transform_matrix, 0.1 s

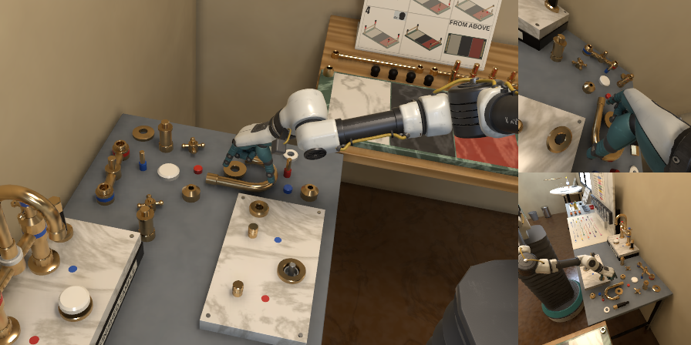R 378 -599 88, 0 0 -100, 89 -46 0, 66, tips 15 -7 124, 15 103 125, 6 43 74, -10 40 66, -21 39 59. Base. Camera 504 299 938, -12 -72 -69, -99 9 8
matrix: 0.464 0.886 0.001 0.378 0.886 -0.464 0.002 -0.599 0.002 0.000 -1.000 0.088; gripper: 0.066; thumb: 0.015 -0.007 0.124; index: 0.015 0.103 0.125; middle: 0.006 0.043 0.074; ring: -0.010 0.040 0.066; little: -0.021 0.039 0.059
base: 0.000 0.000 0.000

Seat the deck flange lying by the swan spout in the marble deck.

matrix: 0.479 0.878 0.002 0.380 0.878 -0.479 0.003 -0.610 0.003 0.000 -1.000 0.086; gripper: 0.051; thumb: 0.015 0.002 0.124; index: 0.015 0.094 0.125; ring: -0.010 0.040 0.065
